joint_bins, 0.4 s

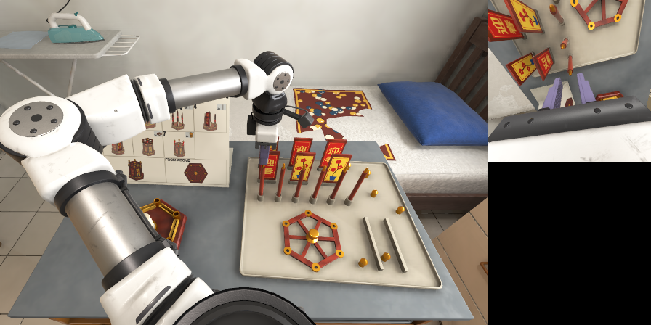R joints -51 106 87 112 75 87 33, 689 -51 203, 1 1 -100, -100 8 -1, 30. Torso joints 634. Base. Head 0 47. Camera 250 0 646, 68 0 -73, 0 -100 0

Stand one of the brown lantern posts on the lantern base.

128 124 134 131 133 124 126 69 128 128 128 128 128 128
